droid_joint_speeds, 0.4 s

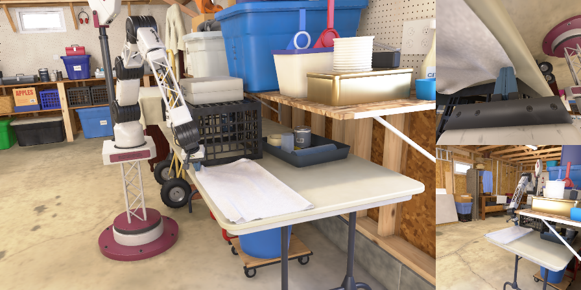R joints 76 35 14 91 22 57 -159, 291 -831 764, 25 32 -91, -91 40 -11, 0. Camera -3 -2274 1270, 25 93 -27, 96 -28 -6

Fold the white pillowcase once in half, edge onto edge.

[-0.01, -0.01, 0.01, 0.00, 0.15, -0.02, 0.01, 0.95]
